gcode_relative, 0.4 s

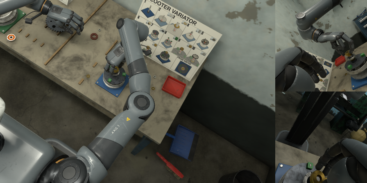R 574 -58 139, 0 0 -100, -94 34 0, 30, tips 16 22 124, 25 69 125, 6 67 124, -14 43 56. L 599 190 185, 16 -51 -84, -25 81 -54, 31, tips 17 -23 123, 26 -70 124, 6 -71 125, -15 -71 121. Base. Camera 103 -277 1106, 41 7 -91, 52 -84 17

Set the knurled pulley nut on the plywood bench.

T1 G91 G1 X0.1 Y0.0 Z-0.3 A0.0 B0.0 C0.0 S44.2
T1 M100 (thumb) 0.0 -3.8 -0.1
T1 M100 (index) 1.1 7.4 -1.0
T1 M100 (middle) 0.0 8.0 0.0
T1 M100 (ring) 0.0 -2.8 8.6
T2 G91 G1 X0.0 Y0.0 Z0.0 A0.0 B0.0 C0.0 S30.7
